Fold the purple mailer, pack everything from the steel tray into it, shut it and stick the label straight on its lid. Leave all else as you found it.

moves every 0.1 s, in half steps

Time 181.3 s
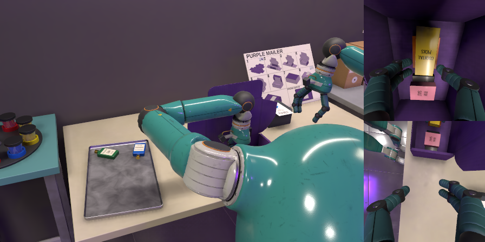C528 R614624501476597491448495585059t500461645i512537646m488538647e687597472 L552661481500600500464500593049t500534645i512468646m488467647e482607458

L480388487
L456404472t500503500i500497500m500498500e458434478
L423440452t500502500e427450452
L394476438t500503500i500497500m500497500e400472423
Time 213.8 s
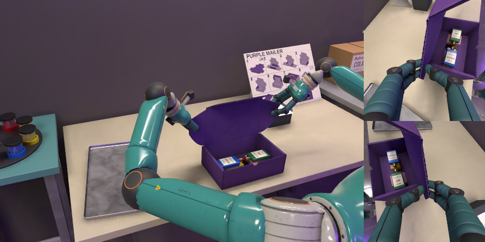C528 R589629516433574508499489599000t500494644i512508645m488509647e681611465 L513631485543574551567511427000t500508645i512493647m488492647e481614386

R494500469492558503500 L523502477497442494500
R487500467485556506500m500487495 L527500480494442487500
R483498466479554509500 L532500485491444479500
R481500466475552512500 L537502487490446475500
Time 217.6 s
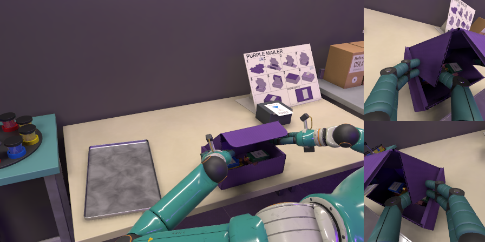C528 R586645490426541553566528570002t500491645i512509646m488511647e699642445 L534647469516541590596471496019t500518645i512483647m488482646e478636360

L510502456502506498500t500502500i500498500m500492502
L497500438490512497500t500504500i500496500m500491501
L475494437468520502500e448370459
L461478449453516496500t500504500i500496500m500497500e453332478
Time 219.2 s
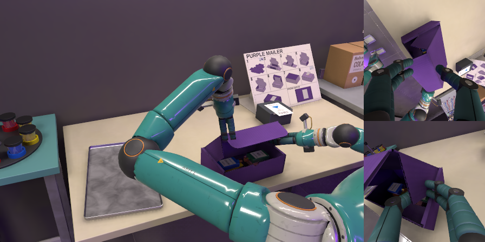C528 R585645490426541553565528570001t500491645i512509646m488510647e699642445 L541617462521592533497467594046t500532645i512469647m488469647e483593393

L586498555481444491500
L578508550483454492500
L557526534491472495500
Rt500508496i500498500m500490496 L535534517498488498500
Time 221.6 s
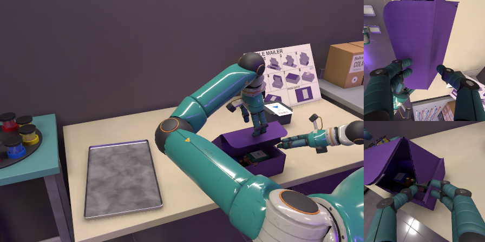C528 R594644483424550542560530574026t500478646i512521646m488521646e708634443 L559622473516595528463479591050t500534645i512467647m488467647e499592409

R554482525469480468500 Li500500499
R539480551468482470500i500502500e489426534
R524476569464484475500t500498500i500503500m500502500e457470542
R506476588463488481500i500502500 Li500499500
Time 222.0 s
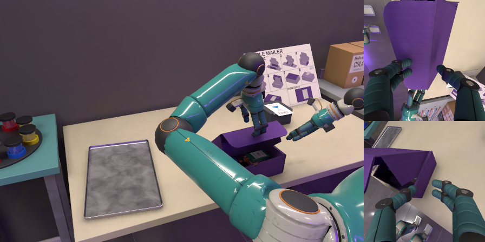C528 R602640494433572517558536573031t500475646i512524646m488523646e708616451 L559622473516595528463479591050t500534645i512468646m488467647e499592409

R488480599465494483500t500497500i500503500m500503500
R473488595469498484500 Li500499501
R462496586473500482500t500497500i500502500m500503500
R441514571477506481500
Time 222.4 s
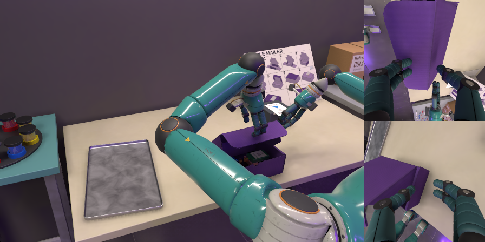C528 R595638513442581498561545565037t500472646i512526647m488526646e685614464 L559622473515595528463479591050t500534645i512467646m488467647e499592409

R419528558483510478500i500502500m500502500
R407538545489512477500
R404540534491514479500
R407544511496512482500
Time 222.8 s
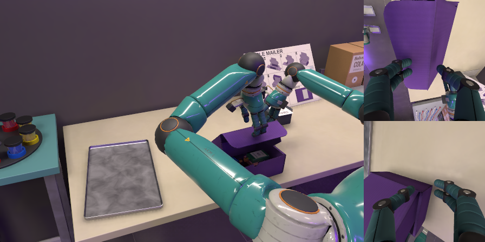C528 R576646521454588492572542555039t500472646i512528647m488528646e653608469 L559622473516595528463479591050t500534645i512467646m488467647e499592409

R408546489498508488500
R411546470
R421540458
R450530459 Li500499501
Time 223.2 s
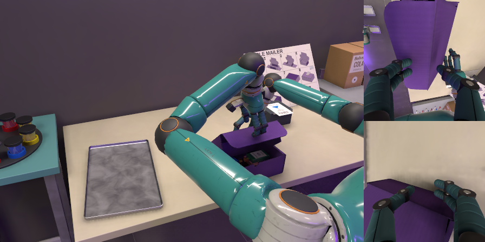C528 R558655514457590493574540554039t500471646i512528647m488528646e636610466 L559622473516595528463479591050t500534645i512467647m488467647e499592409

R477516465
R493506479
hold
hold
hold
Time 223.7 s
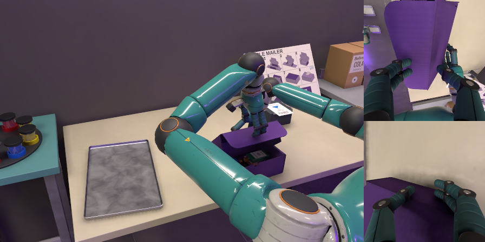C528 R557656510457590493575540553039t500471646i512528647m488528646e638613465 L559622473516595528463479591050t500534645i512467647m488467647e499592409

hold
L501516496500496500500i500500499
L503530494500492500500
L501536494502494502500
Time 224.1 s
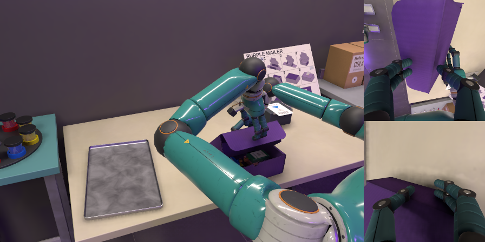C528 R557656510457590493575540553039t500471646i512528647m488528646e638613465 L560626472515595529460479589050t500534645i512468646m488467647e499594409

L499536496506496503500
L498536500511498505500
L499536504513500504500
L497536508513500504500i500500501
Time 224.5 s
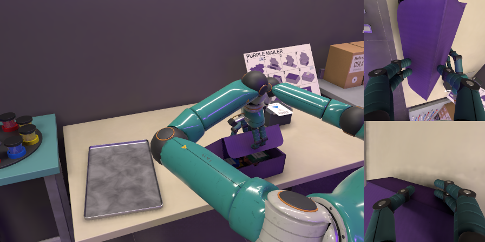C528 R557656510457590493575540553039t500471646i512528647m488528646e638613465 L559633472511593536460471587051t500534645i512466646m488467647e497598407

L495536511513500504500t500499500
L494536513511500505500i500501501
Rm500500501 L493534511511500505500i500503500
L498534502513500504500
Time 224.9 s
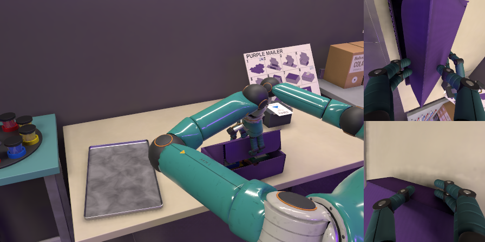C528 R557656510457590493575540553039t500471646i512528647m488528647e638613465 L559640474509590543461463584051t500534645i512465647m488467647e495602406

L503532494510500503500i500504500
Rm500499500 L505524489491500495500
L505514489468500488500i500504500
L505504491447500481500i500503500m500501500
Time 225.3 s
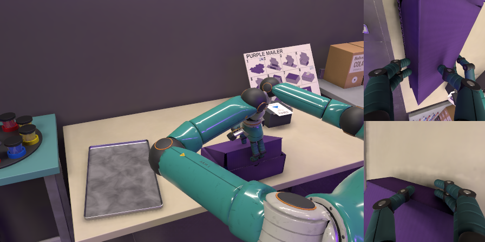C528 R557656510457590493575540554039t500471646i512528647m488528647e638613465 L560644471513594532459475588053t500536645i512465647m488466647e495604406

Rm500499499 L505498493438502474500t500493499i500505499m500504499
L507512489453502478500i500503499m500505499
L510532484474500489500t500498500i500500499m500499500
L508542485489500495500i500499500m500498500
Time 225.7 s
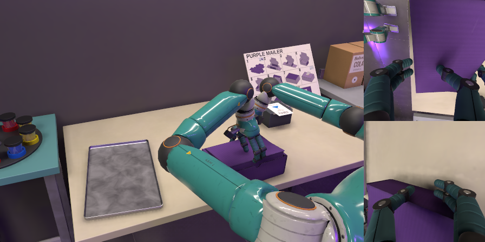C528 R556656510457590493575540553039t500471646i512528647m488527646e638613465 L561647468524597505458506591048t500534645i512468646m488469646e501606410

Rm500501500 L505538491
L501522496m500499500
hold
hold
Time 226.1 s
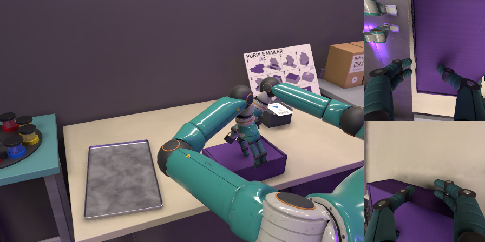C528 R557656510457590493575540553039t500471646i512528647m488528646e638613465 L562650468525597505459506591051t500535645i512467646m488467646e500608409

hold
R518474514e511478509 L495488497
R536446529 L489466495498502500500
R548432538506496497500 L478448499508512501500t500496500i500503500m500503500
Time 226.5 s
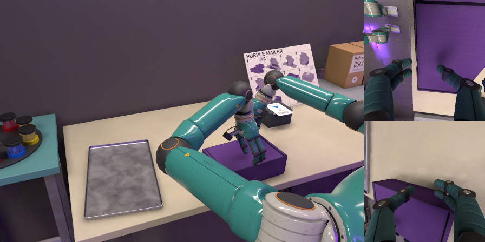C528 R562649514457590494575539554039t500471646i512528647m488528646e640609467 L560646467525597505460506592050t500534645i512467646m488467646e499606409

R552436537515488492500t500501500 L464450501518526501500t500493498i500506499m500506499
R557446547536470483500t500505499i500497500m500497500 L450456503527538502500t500497500i500502500m500502500
R560460552555454474500t500502500 L442462506533546503500t500494499i500505499m500505499
R568470555564446469500t500505498i500496499m500496499 L438468507535550505500t500502501i500499501m500500501
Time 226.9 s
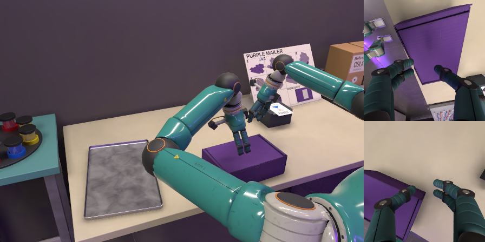C528 R575638525470594513561509579034t500474645i512526647m488526646e645601468 L549636468526595518489484598039t500528645i512472646m488472646e492603403

R578478554566444469500t500501500i500498500m500498500 L438472505537552507500t500501501m500499501
R592486552564444469500t500504500i500497500m500498500e602492504 L437476501537552505500i500499501m500500501
R602492550564444469500t500501501e617494498 L437480499537552505500m500500501
R608494550564446469500t500503500i500497500m500498500 L439486494537552505500t500496499i500504499m500503499
